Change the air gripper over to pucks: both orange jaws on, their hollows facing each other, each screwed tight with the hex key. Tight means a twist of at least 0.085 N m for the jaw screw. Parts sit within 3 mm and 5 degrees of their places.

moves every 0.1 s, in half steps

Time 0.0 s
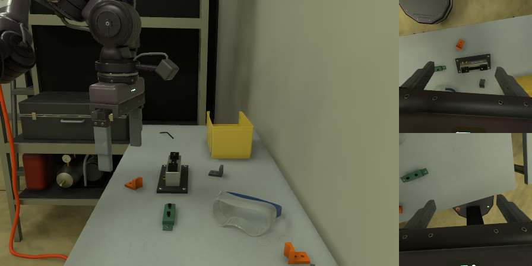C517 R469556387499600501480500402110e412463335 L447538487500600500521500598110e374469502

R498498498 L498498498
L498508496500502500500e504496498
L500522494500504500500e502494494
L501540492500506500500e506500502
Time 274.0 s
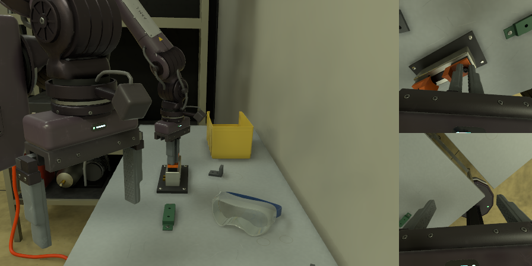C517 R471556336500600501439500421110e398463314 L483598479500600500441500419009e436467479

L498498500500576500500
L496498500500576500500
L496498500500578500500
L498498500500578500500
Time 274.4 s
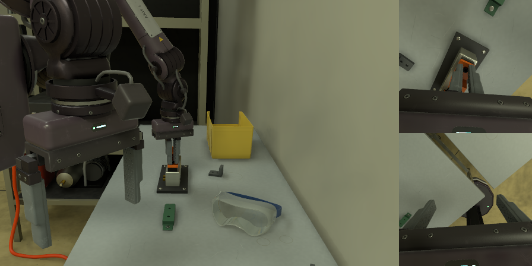C517 R472556336500600501439500421110e398463314 L483598479500600500406500467009e440464475

L498498500500568500500
L498498500500538500500
hold
hold
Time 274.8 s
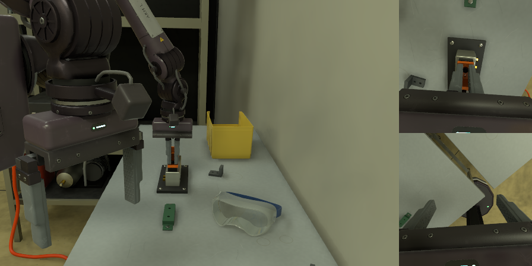C517 R471556336500600501439500421110e398463314 L483598479500600500400500498009e442463473

L498498500500500500508
hold
hold
hold
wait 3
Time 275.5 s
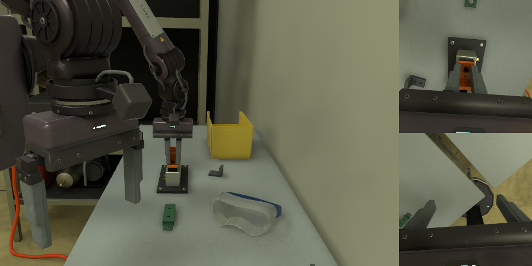C517 R472556336500600501439500421110e398463314 L483598479500600500400500498017e442463473

hold
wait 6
L496498500500492500500
L496498500500470500500
L498498498500448500500
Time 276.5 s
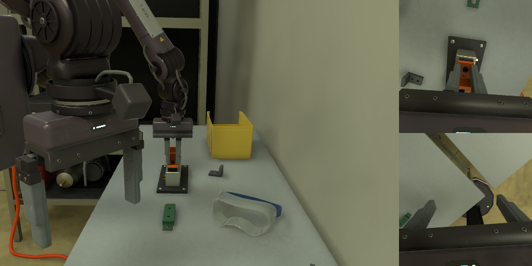C517 R472556336500600501439500421110e398463314 L483598479500600500400500492017e441463474

L498500498500440500500
L496500500500440500500
L496498500500440498500
L498498500500440498500
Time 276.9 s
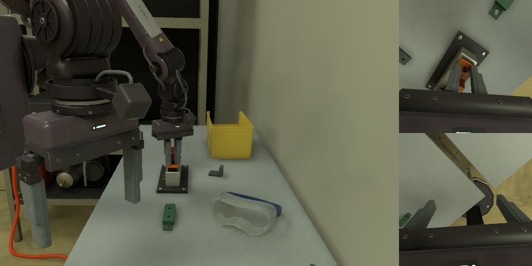C517 R472556336500600501439500421110e398463314 L483598479500600500417500444017e438465477

L498498500500440500500
L498498500500440500500
L498498500500440500500
L498498500500440500500
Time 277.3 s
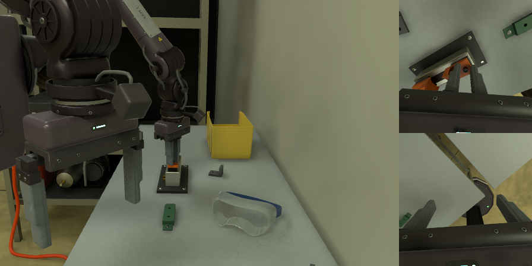C517 R472556336500600501439500421110e398463314 L483598479500600500446500416017e436467479

L498498500502440500500
L498498500502440500500
L498498498500442500500
L498498498500440500500
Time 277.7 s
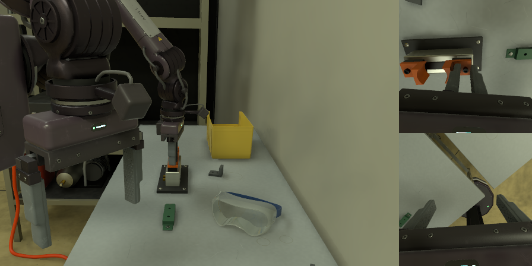C517 R472556336500600501439500421110e398463314 L483598479500600500489500401017e434469482

L498498500500440500500
L496498500500440500500
L496500500500440500500
L496500500500440500500
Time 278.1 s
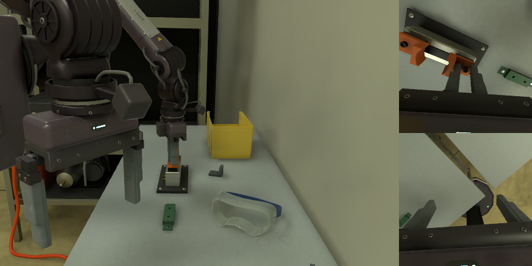C517 R471556336500600501439500421110e398463314 L483598480500600500541500409017e432471484

L498498500500440500500
L498498498500440500500
L498498498500442500500
L498498500500440500500
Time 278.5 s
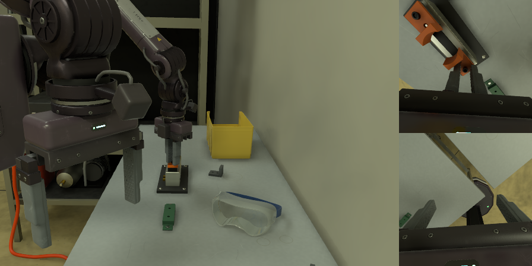C517 R472556336500600501439500421110e398463314 L483598480499600500577500436017e430474486

L498498500500440500500
L498498500502440500500
L498498500502440500500
L496498500500440500500
